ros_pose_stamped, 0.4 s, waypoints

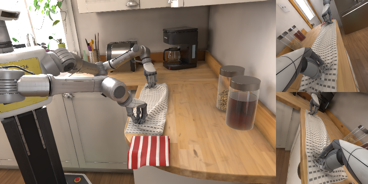R 494 378 22, 0 2 -100, -11 99 2, 0, tips 19 54 130, 26 63 137, 5 57 135, -11 53 131. L 186 729 22, 1 0 -100, -96 29 -1, 0, tips 20 -56 129, 25 -66 137, 5 -59 135, -11 -55 131. Camera 1133 -75 492, -74 55 -38, 62 78 -7
right_pose: {position: {x: 0.4940, y: 0.3783, z: 0.0215}, orientation: {x: 0.053, y: -0.999, z: -0.010, w: 0.001}}
right_gripper: {position: 0.0000}
right_thumb: {thumb_x: 0.0194, thumb_y: 0.0536, thumb_z: 0.1303}
right_index: {index_x: 0.0262, index_y: 0.0630, index_z: 0.1366}
right_middle: {middle_x: 0.0050, middle_y: 0.0573, middle_z: 0.1350}
right_ring: {ring_x: -0.0109, ring_y: 0.0526, ring_z: 0.1314}
left_pose: {position: {x: 0.1862, y: 0.7286, z: 0.0218}, orientation: {x: -0.595, y: 0.804, z: -0.005, w: 0.005}}
left_gripper: {position: 0.0000}
left_thumb: {thumb_x: 0.0199, thumb_y: -0.0561, thumb_z: 0.1294}
left_index: {index_x: 0.0253, index_y: -0.0665, index_z: 0.1368}
left_middle: {middle_x: 0.0049, middle_y: -0.0591, middle_z: 0.1350}
left_ring: {ring_x: -0.0110, ring_y: -0.0554, ring_z: 0.1312}

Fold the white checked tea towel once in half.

right_pose: {position: {x: 0.4924, y: 0.3773, z: 0.0221}, orientation: {x: 0.053, y: -0.999, z: -0.010, w: 0.001}}
right_thumb: {thumb_x: 0.0231, thumb_y: 0.0841, thumb_z: 0.1104}
right_index: {index_x: 0.0200, index_y: 0.0333, index_z: 0.1222}
right_middle: {middle_x: 0.0054, middle_y: 0.0452, middle_z: 0.1286}
left_pose: {position: {x: 0.1802, y: 0.7347, z: 0.0250}, orientation: {x: -0.595, y: 0.804, z: -0.005, w: 0.005}}
left_thumb: {thumb_x: 0.0229, thumb_y: -0.0843, thumb_z: 0.1112}
left_index: {index_x: 0.0209, index_y: -0.0364, index_z: 0.1233}
left_middle: {middle_x: 0.0053, middle_y: -0.0472, middle_z: 0.1289}
